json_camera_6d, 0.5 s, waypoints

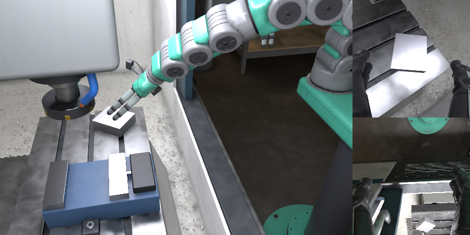R 274 -281 1042, 0 81 59, 19 58 -79, 126, tips 0 -75 146, 12 74 147, -12 74 147. L -153 -53 967, -62 42 66, 39 -57 72, 126, tips 0 75 145, 12 -74 147, -12 -74 147. Camera 639, 0 -81 -59
{"right": {"position": [0.274, -0.281, 1.042], "rotation": [0.982, -0.110, 0.152, 0.188, 0.577, -0.795], "gripper": 0.126, "thumb": [0.000, -0.075, 0.146], "index": [0.012, 0.074, 0.147], "middle": [-0.012, 0.074, 0.147]}, "left": {"position": [-0.153, -0.053, 0.967], "rotation": [-0.679, -0.710, -0.189, 0.393, -0.568, 0.723], "gripper": 0.126, "thumb": [0.000, 0.075, 0.145], "index": [0.012, -0.074, 0.147], "middle": [-0.012, -0.074, 0.147]}}

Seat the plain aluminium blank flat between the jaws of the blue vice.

{"right": {"position": [0.274, -0.281, 1.042], "rotation": [0.982, -0.111, 0.151, 0.188, 0.576, -0.796], "gripper": 0.126, "thumb": [0.000, -0.075, 0.146], "index": [0.012, 0.074, 0.147], "middle": [-0.012, 0.074, 0.147]}, "left": {"position": [-0.196, -0.018, 1.014], "rotation": [-0.609, -0.765, -0.209, 0.417, -0.532, 0.737], "gripper": 0.126, "thumb": [0.000, 0.075, 0.145], "index": [0.012, -0.074, 0.147], "middle": [-0.012, -0.074, 0.147]}}
